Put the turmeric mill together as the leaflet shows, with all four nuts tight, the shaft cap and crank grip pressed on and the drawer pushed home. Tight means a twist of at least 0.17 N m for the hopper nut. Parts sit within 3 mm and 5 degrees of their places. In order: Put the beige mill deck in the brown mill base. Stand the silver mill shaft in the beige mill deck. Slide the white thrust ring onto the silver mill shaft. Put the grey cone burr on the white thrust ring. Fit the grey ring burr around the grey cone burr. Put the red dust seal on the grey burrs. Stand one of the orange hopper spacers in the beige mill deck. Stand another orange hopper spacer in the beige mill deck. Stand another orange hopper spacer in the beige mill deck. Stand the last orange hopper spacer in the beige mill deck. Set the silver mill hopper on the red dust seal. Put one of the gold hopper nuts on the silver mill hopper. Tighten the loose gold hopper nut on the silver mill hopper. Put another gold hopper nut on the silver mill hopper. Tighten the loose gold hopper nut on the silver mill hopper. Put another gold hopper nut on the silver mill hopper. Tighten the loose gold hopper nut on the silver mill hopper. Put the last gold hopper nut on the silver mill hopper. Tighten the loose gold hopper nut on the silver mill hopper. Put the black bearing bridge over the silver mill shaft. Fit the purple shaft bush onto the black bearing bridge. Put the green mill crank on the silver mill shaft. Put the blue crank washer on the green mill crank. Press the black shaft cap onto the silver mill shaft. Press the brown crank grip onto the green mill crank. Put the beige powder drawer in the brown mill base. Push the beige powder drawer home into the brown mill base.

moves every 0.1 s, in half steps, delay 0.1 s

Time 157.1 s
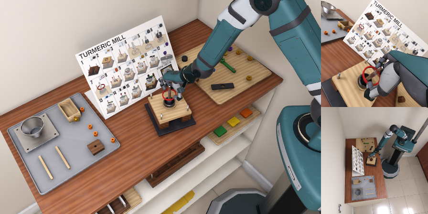C551 R506724447490599492433499575031t516515610i516579611m506544567e562592410

R501512502496506502500
R501512502495508503500
R500512500496508504500
R500510500497506504500
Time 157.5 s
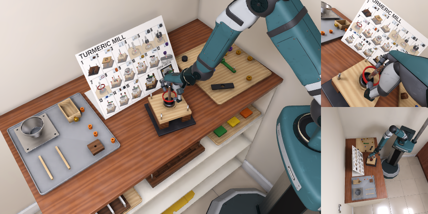C551 R506726447487599489437500578031t516515610i516579611m506544567e561594411

R502508499496504502500
R501504502498504501500
R501502502
R500500500
